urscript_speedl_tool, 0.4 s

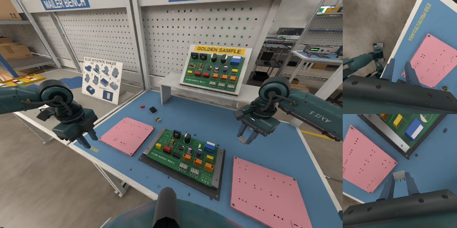R 290 356 294, 0 100 -1, -46 1 89, 29. L -310 357 275, 0 100 0, 21 0 98, 27. Base. Camera 479, 0 63 78, 100 0 0

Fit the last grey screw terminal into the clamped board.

speedl(in_tool([0.000, 0.000, 0.000, 0.00, 0.00, 0.00]), a=5) # right
rq_move(254) # right
speedl(in_tool([0.000, 0.000, 0.000, 0.00, 0.00, 0.00]), a=5) # left
rq_move(192) # left
set_base([0.023, 0.121, -0.448])
